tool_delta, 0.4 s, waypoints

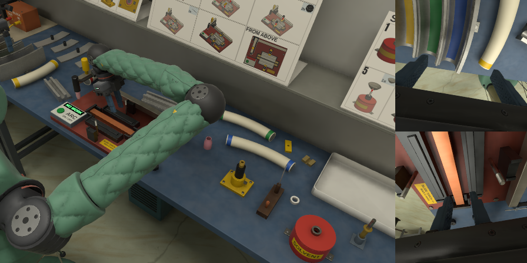R -242 878 1059, 26 94 -21, 52 5 85, 31. L -787 825 1376, 0 100 0, 80 0 -61, 110. Camera 992, 6 68 73, 100 -8 0

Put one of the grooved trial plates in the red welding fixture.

R472573496498483488529 L500500500500500498500
